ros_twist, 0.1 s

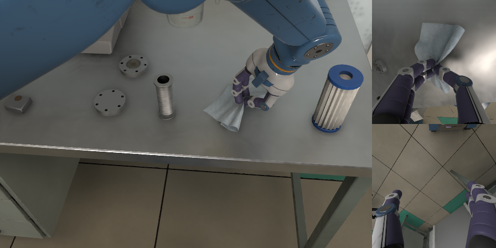R 659 -225 92, 0 0 -100, 0 100 0, 126, tips 0 -75 146, 12 74 147, -12 74 147. L 652 296 39, -3 42 -91, 7 -91 -42, 0, tips 0 8 146, 12 -5 148, -12 -5 148. Camera 252 -32 565, 38 52 -77, 78 -63 -4

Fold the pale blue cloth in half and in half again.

right_twist: {linear: {x: 0.000, y: 0.000, z: 0.000}, angular: {x: 0.00, y: 0.00, z: 0.00}}
right_gripper: {position: 0.126}
right_thumb: {thumb_x: 0.000, thumb_y: 0.000, thumb_z: 0.000}
right_index: {index_x: 0.000, index_y: 0.000, index_z: 0.000}
right_middle: {middle_x: 0.000, middle_y: 0.000, middle_z: 0.000}
left_twist: {linear: {x: 0.000, y: 0.000, z: 0.000}, angular: {x: 0.00, y: 0.00, z: 0.00}}
left_gripper: {position: 0.000}
left_thumb: {thumb_x: 0.000, thumb_y: 0.090, thumb_z: 0.020}
left_index: {index_x: 0.000, index_y: -0.090, index_z: 0.020}
left_middle: {middle_x: 0.000, middle_y: -0.096, middle_z: 0.024}
